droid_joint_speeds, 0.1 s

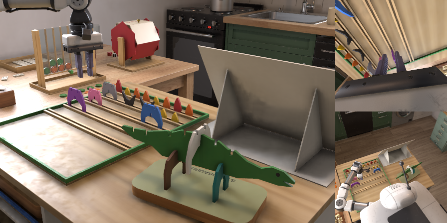R joints -63 94 88 111 85 91 60, 700 55 161, -1 -1 -100, -95 32 0, 21. Torso joints 648. Base. Camera -56 -838 487, 74 56 -37, 60 -80 0

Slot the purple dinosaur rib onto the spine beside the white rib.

[-0.19, -0.04, 0.18, -0.31, 0.15, -0.07, 0.02, 0.81, 0.000, 0.000, 0.000, 0.00]
